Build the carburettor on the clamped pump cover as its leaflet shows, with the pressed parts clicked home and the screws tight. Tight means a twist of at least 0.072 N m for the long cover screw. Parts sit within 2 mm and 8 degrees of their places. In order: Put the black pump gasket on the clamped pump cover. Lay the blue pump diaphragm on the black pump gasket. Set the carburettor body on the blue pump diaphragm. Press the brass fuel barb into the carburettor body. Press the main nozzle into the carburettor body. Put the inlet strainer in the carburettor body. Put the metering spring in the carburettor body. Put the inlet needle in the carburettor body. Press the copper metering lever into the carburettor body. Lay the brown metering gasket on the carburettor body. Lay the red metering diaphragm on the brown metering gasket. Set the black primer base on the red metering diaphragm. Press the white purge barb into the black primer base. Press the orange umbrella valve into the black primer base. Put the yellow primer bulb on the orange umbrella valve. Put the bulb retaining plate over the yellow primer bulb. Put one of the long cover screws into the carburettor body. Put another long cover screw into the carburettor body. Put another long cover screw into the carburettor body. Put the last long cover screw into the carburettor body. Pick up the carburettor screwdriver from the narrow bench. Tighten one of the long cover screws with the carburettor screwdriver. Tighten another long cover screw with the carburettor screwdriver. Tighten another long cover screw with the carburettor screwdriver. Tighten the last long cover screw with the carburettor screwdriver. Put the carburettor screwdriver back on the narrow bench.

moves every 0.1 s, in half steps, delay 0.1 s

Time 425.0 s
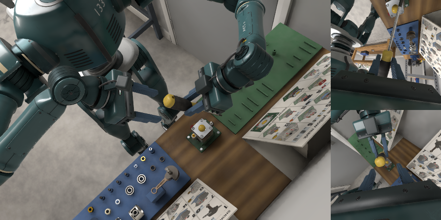C564 R465641317563577509514500401060e373619268 L486662323430571491508495400029e527647400

R447456476e440488503 L527538475481524478500
R466472484e460488505 L529538472481526478500
R481486490 L529538472481526478500
R492494497 L529536472481528478500
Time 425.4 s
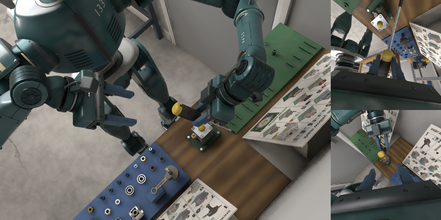C564 R457634313563577509514500401060e365617269 L491669318439579492490483402029e525647396

L527534473481528478500
R500500500 L527534473483528478500
L529534474485528480500
L529532474487530479500
